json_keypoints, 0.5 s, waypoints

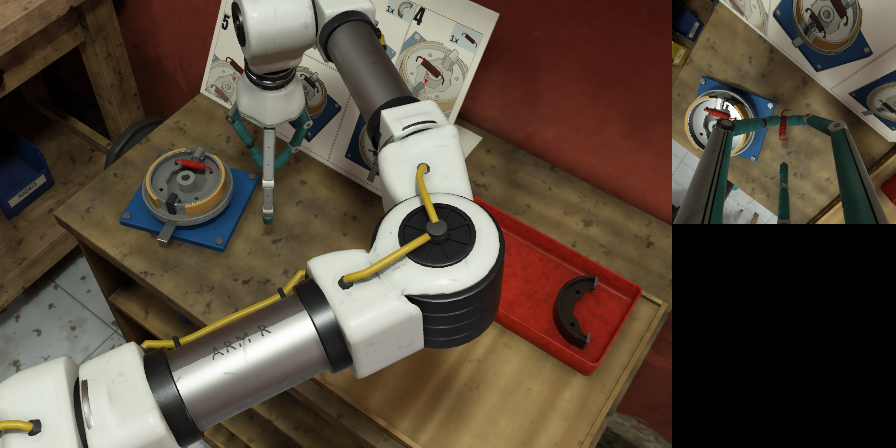R 603 -119 66, 9 14 -99, -1 -99 -14, 57, tips 0 -12 199, 9 6 200, -71 41 200. Base. Camera 43 -523 858, 52 28 -81, 47 -88 0
{"arm": {"points": [592.6, -136.0, 184.3, 603.4, -81.3, 71.3, 602.9, -157.4, 60.6], "thumb": [0.0, -11.7, 199.4], "index": [8.6, 5.7, 199.5], "middle": [-71.4, 41.1, 199.6]}, "base": [0.0, 0.0, 0.000]}

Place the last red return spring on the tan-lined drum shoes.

{"arm": {"points": [523.2, -173.2, 178.2, 566.0, -101.9, 86.3, 538.8, -149.6, 57.5], "thumb": [0.0, -7.5, 197.6], "index": [3.7, -0.6, 197.1], "middle": [-71.7, 41.2, 199.6]}, "base": [-0.1, 0.1, 0.000]}
